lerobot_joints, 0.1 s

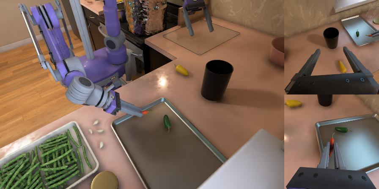R joints 5 21 98 48 69 97, 579 -66 51, 30 66 -68, 91 -42 0, 12. L joints 32 -1 77 51 56 111, 513 325 229, 72 -26 -64, -33 -94 0, 80. Torso joints 255. Camera 959 -267 570, -61 36 -70, 58 81 -8
{"right_j1.pos": 5.0, "right_j2.pos": 20.5, "right_j3.pos": 98.2, "right_j4.pos": 47.9, "right_j5.pos": 69.4, "right_j6.pos": 97.1, "right_grip.pos": 15, "left_j1.pos": 31.5, "left_j2.pos": -1.3, "left_j3.pos": 76.8, "left_j4.pos": 51.3, "left_j5.pos": 55.9, "left_j6.pos": 110.9, "left_grip.pos": 100, "t1.pos": 255.0}

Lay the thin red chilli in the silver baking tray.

{"right_j1.pos": 6.0, "right_j2.pos": 25.6, "right_j3.pos": 97.4, "right_j4.pos": 48.2, "right_j5.pos": 69.8, "right_j6.pos": 96.3, "right_grip.pos": 10, "left_j1.pos": 31.6, "left_j2.pos": -1.3, "left_j3.pos": 76.8, "left_j4.pos": 51.3, "left_j5.pos": 55.9, "left_j6.pos": 110.8, "left_grip.pos": 100, "t1.pos": 255.0}
